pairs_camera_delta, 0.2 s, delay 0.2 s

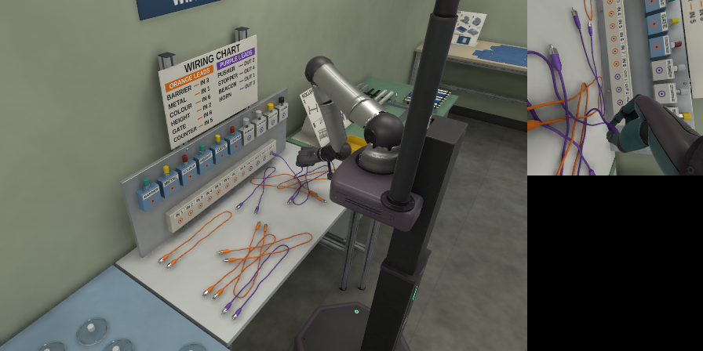R 171 -48 1724, -13 24 96, -99 -12 -10, 1, tips 15 36 124, 17 59 126, 7 44 63, -10 41 57, -22 41 51. Base. Camera 1055, 0 -82 -58

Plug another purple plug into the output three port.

position x=-54 y=-24 z=+14 rotation rx=-4.4 ry=-31.7 rz=-16.1 grip=-1 thumb thumb_x=+3 thumb_y=+26 thumb_z=-11 index index_x=+4 index_y=-28 index_z=-13 middle middle_x=+0 middle_y=+1 middle_z=-1 ring ring_x=-1 ring_y=+2 ring_z=-1 little little_x=+0 little_y=+0 little_z=+0 | base forward=+0 left=+0 turn_left=+0.0
